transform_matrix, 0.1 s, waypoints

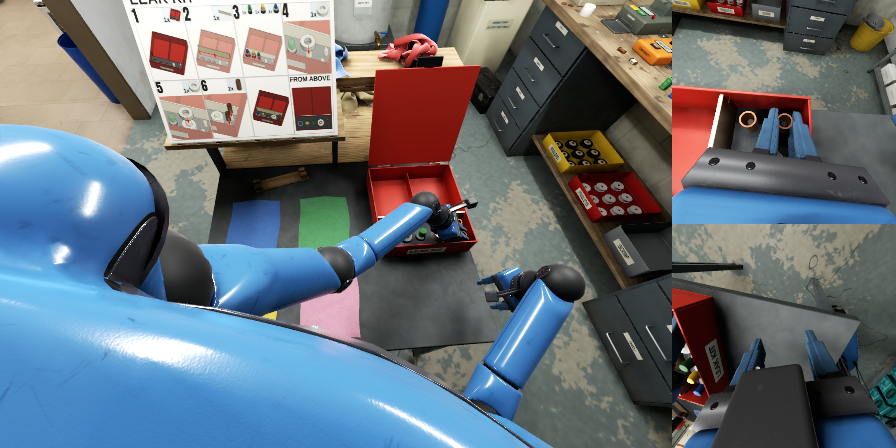R 464 -257 78, 13 16 -98, -63 -75 -21, 59. L 618 -149 64, 29 -65 -71, -91 -41 0, 18. Base. Head 26 60. Camera 90 29 825, 45 22 -87, 44 -90 0
right matrix: 0.762 -0.634 0.130 0.464 -0.647 -0.746 0.158 -0.257 -0.003 -0.205 -0.979 0.078; gripper: 0.059
left matrix: 0.288 -0.912 0.291 0.618 -0.644 -0.410 -0.646 -0.149 0.708 -0.002 -0.706 0.064; gripper: 0.018
base: 0.000 0.000 0.000
head: 0.451 1.050

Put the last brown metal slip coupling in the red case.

right matrix: 0.761 -0.636 0.128 0.464 -0.648 -0.745 0.157 -0.257 -0.005 -0.203 -0.979 0.079; gripper: 0.058
left matrix: 0.289 -0.912 0.291 0.618 -0.647 -0.410 -0.643 -0.149 0.705 -0.002 -0.709 0.064; gripper: 0.033
base: 0.001 0.000 -0.001
head: 0.449 1.050
